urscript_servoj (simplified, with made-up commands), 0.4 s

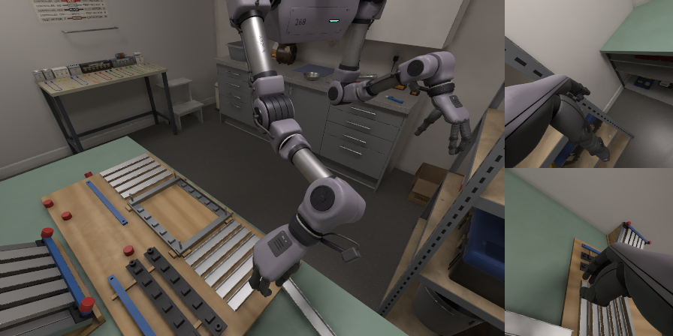R joints 29 0 54 -37 -87 90, 549 -375 139, -7 0 -100, 4 -100 0, 14, tips 15 32 124, 22 61 125, 5 61 126, -11 40 66, -27 37 60. L joints -5 -3 131 -2 -89 -2, 410 260 265, 0 0 -100, -100 0 0, 96, tips 15 12 123, 26 -105 124, 5 -106 125, -16 -106 122, -40 -102 103. Torso joints 705. Base. Camera 765 -531 634, -73 34 -60, 42 91 2
right: servoj([0.5146, -0.0031, 0.9421, -0.6511, -1.5121, 1.5626])
right: rq_move(218)
right: set_thumb([0.015, 0.032, 0.124])
right: set_index([0.022, 0.061, 0.125])
right: set_middle([0.005, 0.061, 0.126])
right: set_ring([-0.011, 0.040, 0.066])
right: set_little([-0.027, 0.037, 0.060])
left: servoj([-0.0863, -0.0591, 2.2925, -0.0411, -1.5580, -0.0372])
left: rq_move(0)
left: set_thumb([0.015, 0.012, 0.123])
left: set_index([0.026, -0.105, 0.124])
left: set_middle([0.005, -0.106, 0.125])
left: set_ring([-0.016, -0.106, 0.122])
left: set_little([-0.040, -0.102, 0.103])
set_torso([0.705])
set_base([0.000, 0.000, 0.0000])

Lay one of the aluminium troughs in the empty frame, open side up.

right: servoj([0.5136, -0.0020, 0.9463, -0.6481, -1.5106, 1.5617])
right: set_middle([0.005, 0.061, 0.125])
left: servoj([-0.0834, -0.0645, 2.2902, -0.0478, -1.5597, -0.0422])
set_base([-0.018, -0.012, 0.1273])
